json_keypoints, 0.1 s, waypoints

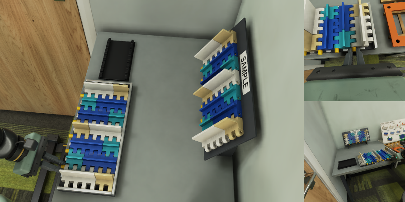R 267 299 842, 65 0 -76, 0 -100 0, 10. Base. Camera 568 16 1695, -5 53 -84, 99 10 0
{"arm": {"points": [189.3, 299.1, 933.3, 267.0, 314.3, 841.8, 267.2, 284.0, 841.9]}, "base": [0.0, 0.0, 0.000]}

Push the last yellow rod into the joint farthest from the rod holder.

{"arm": {"points": [189.6, 299.2, 933.6, 266.8, 316.8, 841.8, 267.0, 281.5, 841.9]}, "base": [-0.1, 0.0, 0.000]}
